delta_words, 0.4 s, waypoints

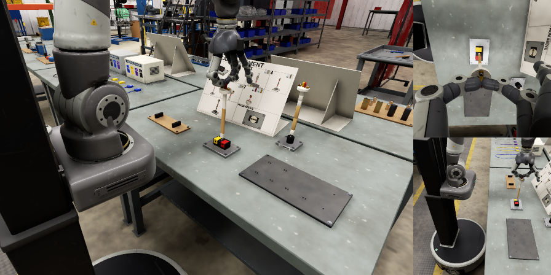R 67 251 804, 3 100 4, 70 -5 71, 0, tips 0 -14 157, 30 101 173, 0 9 159, -30 101 173. Camera 504, 1 50 87, 100 -2 0

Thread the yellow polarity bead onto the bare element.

R right 0 open 31t500485500i500520487m500517501r500519487
